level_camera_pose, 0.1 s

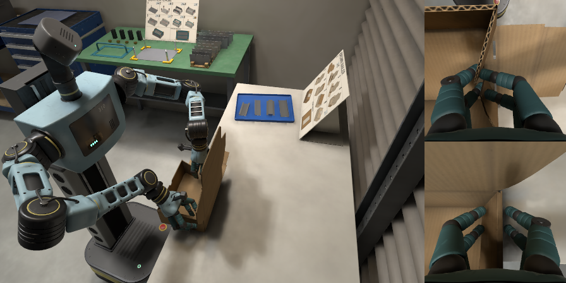R -115 836 523, 63 76 -16, -25 0 -97, 30, tips 19 -22 131, 19 24 131, -19 24 131, -19 -28 131. L -88 850 763, -1 100 0, 31 0 95, 0, tips 19 -17 115, 19 -31 134, -19 -25 134, -19 -11 113. Base. Camera 1687, -4 67 74, 100 6 0
R471709381563576484475500403030t500500500i500500500m500500500r500500500 L478713441499600500531500595000t500500500i500500500m500500500r500500500 B500500500

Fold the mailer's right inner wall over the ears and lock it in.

R471709380563576484475500403023t500504500i500496500m500496500 L478713441500600502531498595000t500491490i500524495m500519495r500490491
